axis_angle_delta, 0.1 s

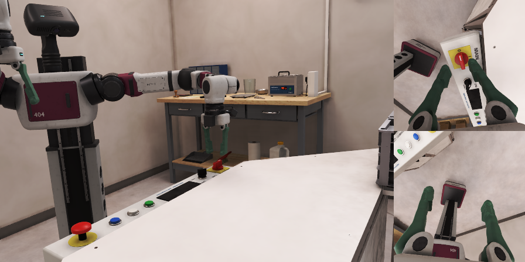R 527 21 1117, 0 0 -100, 0 -100 0, 100. L 315 555 900, 0 -1 -100, 71 71 0, 38. Camera 1333 350 1166, -97 14 -19, 15 99 -5

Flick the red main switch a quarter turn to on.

right position: 0.0 0.0 0.0
left position: 0.0 0.0 0.0; rotation: 0.06 -0.06 -1.00 0.1; gripper: 4.1
